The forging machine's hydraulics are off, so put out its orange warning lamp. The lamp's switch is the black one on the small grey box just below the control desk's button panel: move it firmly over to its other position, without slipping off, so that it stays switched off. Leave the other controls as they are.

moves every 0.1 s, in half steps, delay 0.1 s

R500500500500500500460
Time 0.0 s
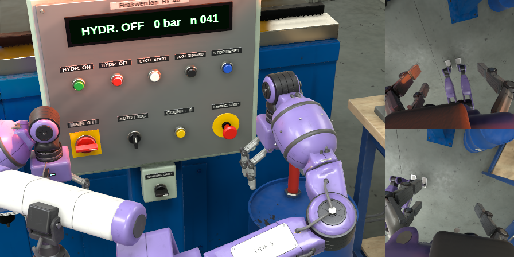C531 R545733570500600500598500522128e563709497 L410750562500600500598500522128e337725541

R494508505504504508460
R485522511511508522460
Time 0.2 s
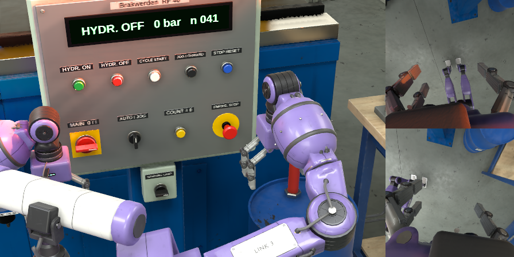C531 R544733571498600501598502521126e563709496 L410750562500600500598500522128e337725541

R477536518514512532460
R471546524516514533460
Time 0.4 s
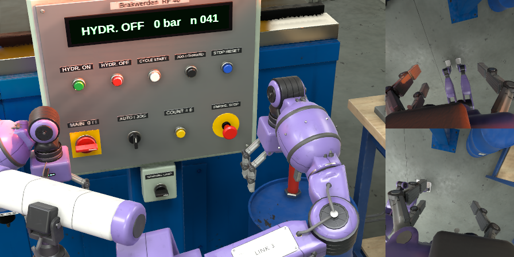C531 R542737573486599507598512517094e564710492 L410750562500600500598500522128e337725541

R466550527516514533460
R465550529515514535462
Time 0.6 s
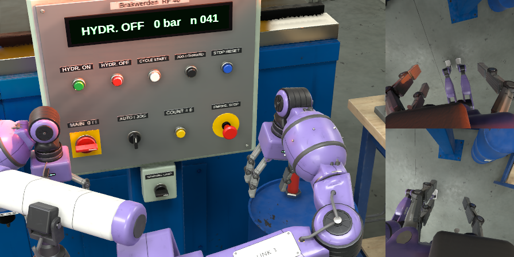C531 R538743576475596513596523513061e565712489 L410750562500600500598500522128e337725541

R466550527515514535500
R466550527515516535500e509516467
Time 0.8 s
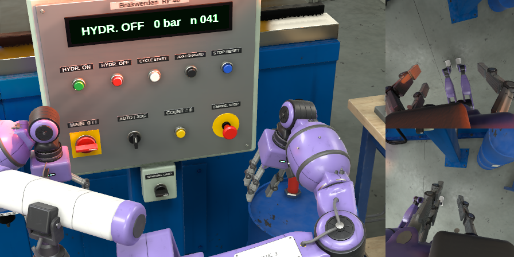C531 R534748579464591520593535509036e566714486 L410750562500600500598500522128e337725541

R463550528515518535500
R463548528513518534500
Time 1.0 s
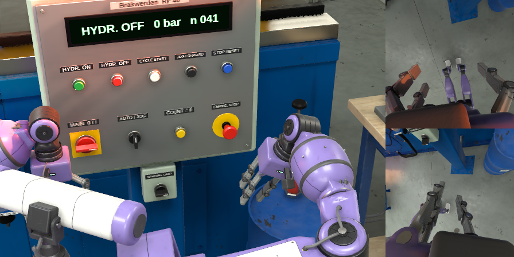C531 R530754582454585527588546505036e567716483 L410750562500600500598500522128e337725541

R460548528513518534500
R462548529512520531500
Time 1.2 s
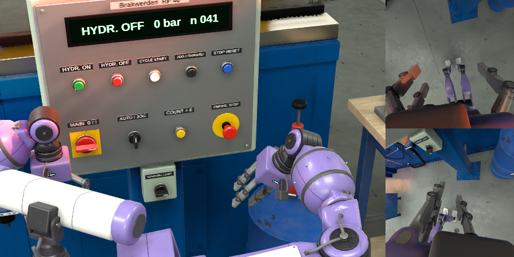C531 R526759585446577534582557501036e568719481 L410750562500600500598500522128e337725541

R460546528512520531500
R462544527511520532500e504524488
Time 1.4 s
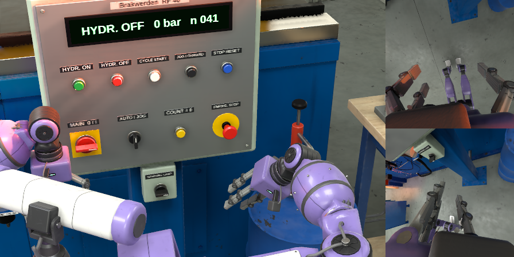C531 R522764588441569541575566498036e568722479 L410750562500600500598500522128e337725541

R460544528511522532500
R460544528510522531500
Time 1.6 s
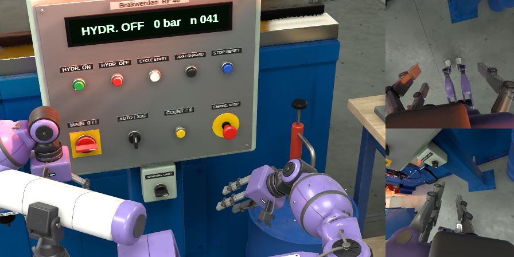C531 R517769592436560549566575495036e569724478 L410750562500600500598500522128e337725541

R458542529511522530500
R458542529511524530500e503570495
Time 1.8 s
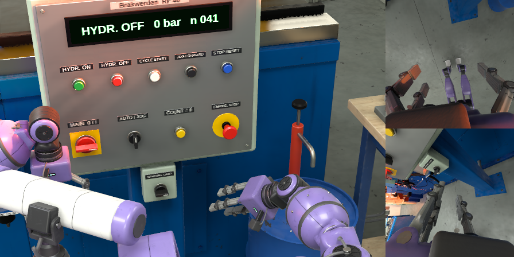C531 R513774595434551556557582493036e569729479 L410750562500600500598500522128e337725541

R455540529509526529500e501588496 Le500500500
R452538527509526529500
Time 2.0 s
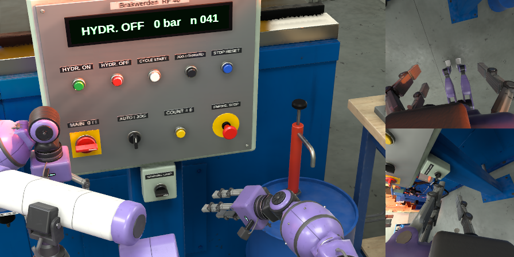C531 R508778598435541564547588490036e569738478 L410750562500600500598500522128e337725541

R449534527510526527500
R449532527512528525500
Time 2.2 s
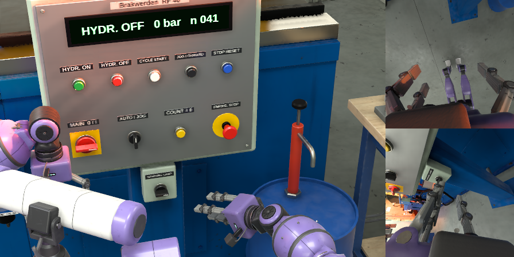C531 R503782601438532571536593490036e569745479 L410750562500600500598500522128e337725541

R448528529510530524500
R446526528510530524500
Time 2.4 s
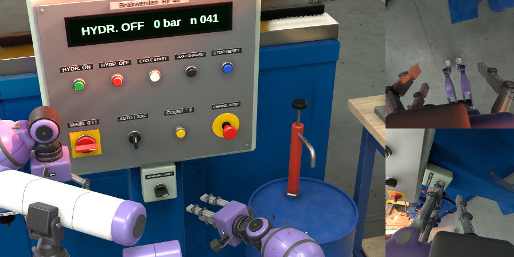C531 R497785605444524579526596490036e568751482 L410750562500600500598500522128e337725541

R443520526511530522500
R441514524511530520500e480554549
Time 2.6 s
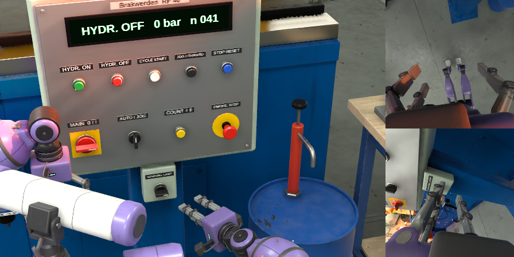C531 R491788608452516586517598492036e566757486 L410750562500600500598500522128e337725541

R442506523512532518500
R449500520512532518500
